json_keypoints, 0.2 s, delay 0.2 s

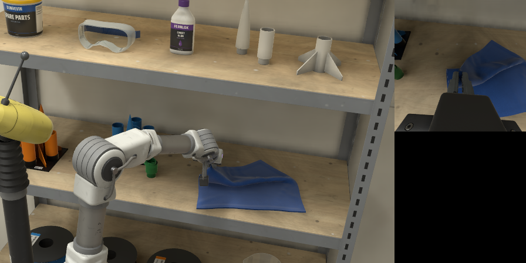R 519 217 93, 52 51 -69, 70 -71 0, 7. Camera -306 -872 930, 51 72 -47, 83 -55 6
{"arm": {"points": [456.7, 155.5, 175.7, 509.4, 226.5, 93.5, 528.3, 207.3, 93.4]}}

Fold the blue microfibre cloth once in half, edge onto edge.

{"arm": {"points": [424.5, 127.9, 130.6, 476.1, 197.7, 46.7, 494.5, 179.0, 46.6]}}
